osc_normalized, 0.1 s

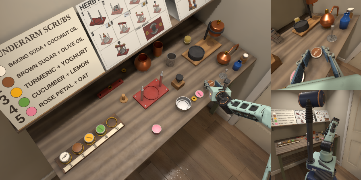R 744 181 24, 79 20 -57, 25 -97 0, 51. Base. Camera -103 410 1174, 51 14 -85, 26 -97 0

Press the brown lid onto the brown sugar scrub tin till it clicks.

[0.000, 0.000, 0.003, 0.000, 0.000, 0.000, 0.40, 0.000, 0.000, 0.000]
